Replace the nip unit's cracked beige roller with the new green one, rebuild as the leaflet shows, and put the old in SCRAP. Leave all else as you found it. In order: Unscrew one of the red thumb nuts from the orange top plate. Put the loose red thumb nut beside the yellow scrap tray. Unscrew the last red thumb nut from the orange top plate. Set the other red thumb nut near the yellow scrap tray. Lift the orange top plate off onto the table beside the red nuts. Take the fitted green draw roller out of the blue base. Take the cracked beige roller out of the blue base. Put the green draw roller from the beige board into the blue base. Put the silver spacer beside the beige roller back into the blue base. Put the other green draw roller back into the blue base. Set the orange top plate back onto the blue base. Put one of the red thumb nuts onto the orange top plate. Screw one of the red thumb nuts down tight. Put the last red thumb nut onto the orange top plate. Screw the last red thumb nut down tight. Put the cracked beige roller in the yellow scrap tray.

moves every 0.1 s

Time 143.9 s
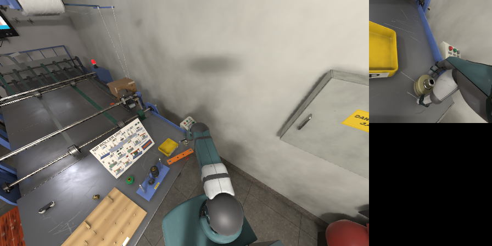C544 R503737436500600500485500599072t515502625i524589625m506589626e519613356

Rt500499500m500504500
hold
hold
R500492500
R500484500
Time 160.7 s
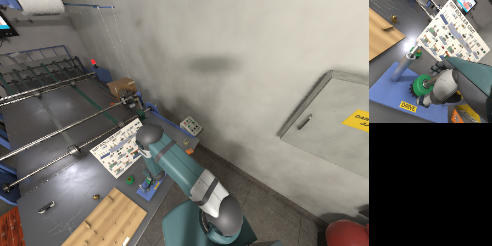C544 R438719340499600501421499561072t515503624i524590625m507590625e470581320

R500466500
R500461500
R500458500
R501459503
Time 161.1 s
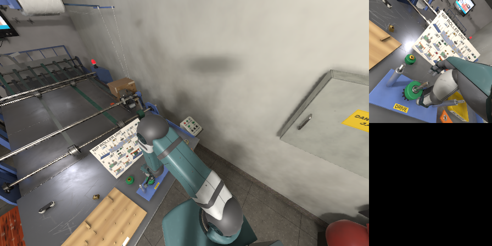C544 R438706340499600501421499561072t515503624i524590625m507590625e476567315

R503466517500504499500
R507475534499508500500
R510487548499510500500
R514496555500511500500
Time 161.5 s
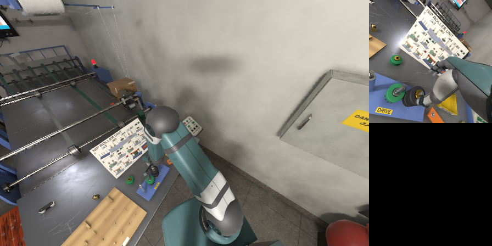C544 R441695354500600500428500570072t515503624i524590625m507590625e485559316

R517500557500511500500
R521499556500511500500
R525499554500511500500
R527499554501511500500
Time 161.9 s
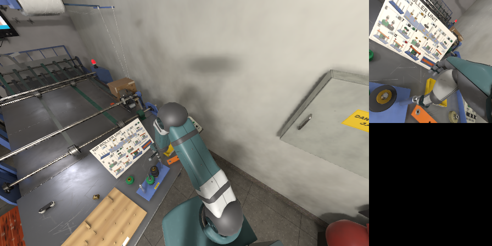C544 R448695374500600500439500579072t515503624i524590625m507590625e491562325

R529504552501511500500
R530511550500510500500
R532516547500510500500
R534518546501510500500
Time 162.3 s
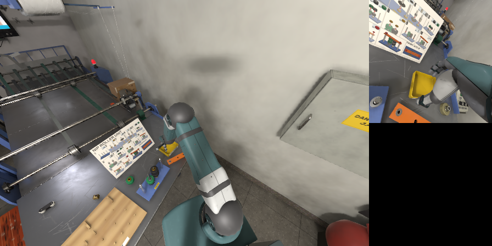C544 R460699396500600500453500588072t515503624i524590625m507590625e497568334

R536518544501510500500
R538517543501509500500
R540517542501509500500
R541517540501509500500
